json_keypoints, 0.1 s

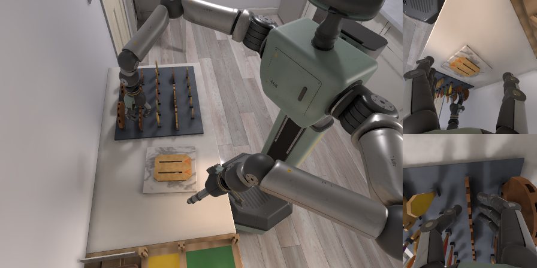R 550 -409 76, 0 0 -100, 90 -43 0, 29, tips 0 -25 144, 23 22 146, 0 22 146, -23 22 146. L 503 84 184, 10 -41 -91, 97 24 0, 126, tips 0 76 145, 23 -74 147, 0 -74 147, -23 -74 147. Base. Camera 725 344 954, -34 -48 -81, -84 53 4
{"right": {"points": [549.5, -409.6, 195.6, 527.4, -398.6, 75.6, 571.9, -419.6, 75.6], "thumb": [0.0, -24.5, 144.4], "index": [23.0, 22.4, 146.1], "middle": [0.0, 22.4, 146.1], "ring": [-23.0, 22.4, 146.1]}, "left": {"points": [491.2, 133.8, 292.7, 574.4, 101.9, 184.1, 432.6, 66.7, 184.1], "thumb": [0.0, 75.7, 144.9], "index": [23.0, -74.1, 146.5], "middle": [0.0, -74.1, 146.5], "ring": [-23.0, -74.1, 146.5]}, "base": [0.0, 0.0, 0.000]}

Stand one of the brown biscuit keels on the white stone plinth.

{"right": {"points": [549.0, -410.7, 187.4, 526.9, -399.3, 67.3, 572.0, -420.5, 67.4], "thumb": [0.0, -24.9, 144.5], "index": [23.0, 22.8, 146.2], "middle": [0.0, 22.7, 146.2], "ring": [-23.0, 22.7, 146.2]}, "left": {"points": [491.0, 133.8, 292.4, 574.2, 101.9, 183.8, 432.4, 66.7, 183.8]}, "base": [0.0, 0.1, 0.000]}
